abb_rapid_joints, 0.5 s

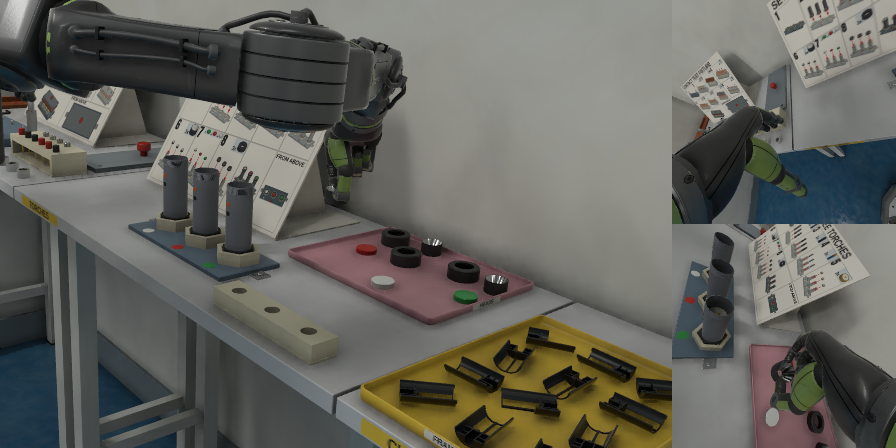R joints 61 88 -65 103 103 -51 -26, 435 -407 118, 1 0 -100, 81 58 1, 17, tips 17 24 107, 17 67 108, 6 45 63, -10 41 57, -22 41 51. L joints 87 67 -77 140 61 -85 72, 390 215 181, 0 -1 -100, -100 0 0, 96, tips 15 12 123, 21 -106 124, 4 -106 125, -13 -107 122, -28 -104 102. Torso joints 383. Base. Camera -523 -881 422, 85 42 -31, 46 -88 7
T_ROB_R: MoveAbsJ [61.0,88.0,-65.3,103.4,103.4,-51.4,-26.5], vmax, fine, tool0;
T_ROB_R: g_MoveTo 17.1;
T_ROB_R: Set_thumb [17.0,24.0,106.9];
T_ROB_R: Set_index [17.1,67.4,108.0];
T_ROB_R: Set_middle [6.3,44.7,62.7];
T_ROB_R: Set_ring [-9.9,41.5,56.5];
T_ROB_R: Set_little [-21.7,41.2,51.0];
T_ROB_L: MoveAbsJ [86.8,67.2,-77.4,140.0,61.3,-85.4,72.3], vmax, fine, tool0;
T_ROB_L: g_MoveTo 96.0;
T_ROB_L: Set_thumb [15.0,12.0,123.1];
T_ROB_L: Set_index [21.1,-105.7,124.2];
T_ROB_L: Set_middle [4.0,-106.2,125.3];
T_ROB_L: Set_ring [-12.6,-106.9,121.5];
T_ROB_L: Set_little [-28.1,-104.4,102.2];
Set_torso [383.4];
Set_base [0.0,0.0,0.0];

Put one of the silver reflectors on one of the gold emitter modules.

T_ROB_R: MoveAbsJ [63.7,86.8,-60.6,121.5,97.3,-56.7,-11.6], vmax, fine, tool0;
T_ROB_R: g_MoveTo 1.6;
T_ROB_R: Set_thumb [16.8,27.1,105.2];
T_ROB_R: Set_index [17.7,61.1,106.1];
T_ROB_R: Set_middle [6.3,44.7,62.6];
T_ROB_R: Set_ring [-10.0,42.2,55.8];
T_ROB_R: Set_little [-21.6,41.9,51.1];
